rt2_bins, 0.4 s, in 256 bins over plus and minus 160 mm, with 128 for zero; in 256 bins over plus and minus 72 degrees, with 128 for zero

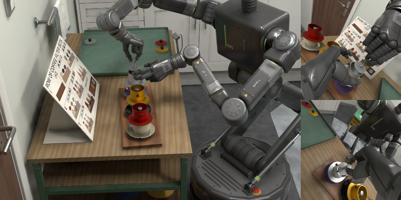R 503 -205 204, 0 0 -100, -99 16 0, 4, tips 15 34 124, 15 61 125, 7 45 62, -11 43 56, -22 42 51. L 489 -170 157, 40 -82 -41, -90 -44 0, 80, tips 15 1 125, 24 -94 125, 6 -95 125, -10 -40 66, -21 -39 59. Base. Camera 1378 1208 1099, -47 -69 -56, -82 57 -2

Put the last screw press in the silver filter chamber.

0 128 128 128 128 128 128 255 128 128 128 128 128 128 128 128 128 128 128 128 128 128 128 133 119 116 128 128 128 42 128 128 128 128 128 128 128 128 128 128 128 128 128 128 128 128 128 128
